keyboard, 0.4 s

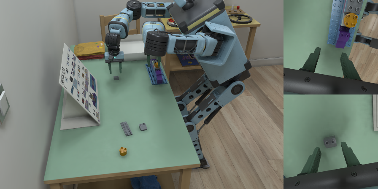R -170 839 1450, 0 100 0, -99 0 -12, 49. L 60 761 1393, -1 100 1, 100 1 7, 48. Base. Camera 893, -1 57 82, 100 1 0

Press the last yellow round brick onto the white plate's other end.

L> a29 f11 s108 e5
